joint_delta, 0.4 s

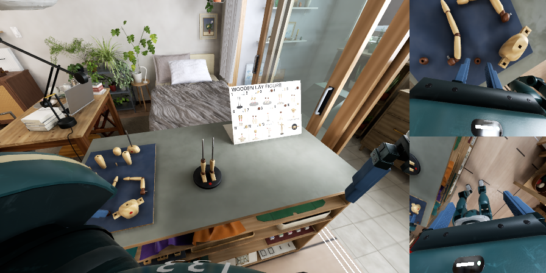R joints 95 37 -61 121 -69 115 -90, 326 -133 363, 0 0 -100, 0 -100 0, 110. L joints 63 132 -122 131 -128 14 18, 145 474 57, 42 1 -91, 1 -100 -1, 35. Torso joints 490. Base. Head 31 38. Camera 103 45 570, 67 41 -62, 52 -86 0

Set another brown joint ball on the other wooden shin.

L582476439474459531521500 B500500500
